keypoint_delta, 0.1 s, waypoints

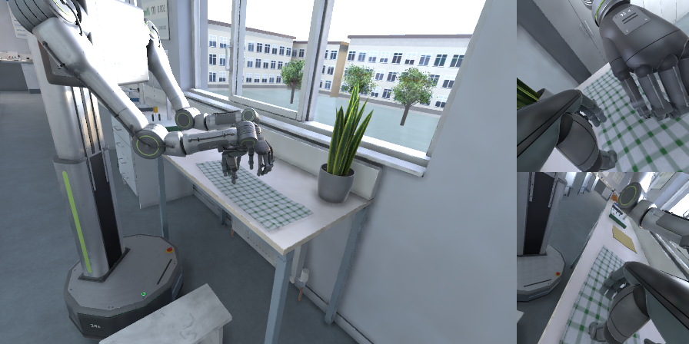R -82 461 958, 4 100 3, -47 -1 88, 56, tips 18 19 148, 25 93 149, 5 93 149, -15 93 145, -33 96 130. L 28 459 1051, -2 100 -3, -55 1 83, 56, tips 18 -19 148, 25 -92 149, 5 -93 149, -15 -93 144, -33 -96 130. Camera 1380, 4 41 91, 100 -9 0

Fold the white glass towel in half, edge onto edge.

R495502504501500497492499502t500499500i500499500m500500500r500499500l500500500 L502503495502500493500499503t500500500i500501500r500500500l500500500
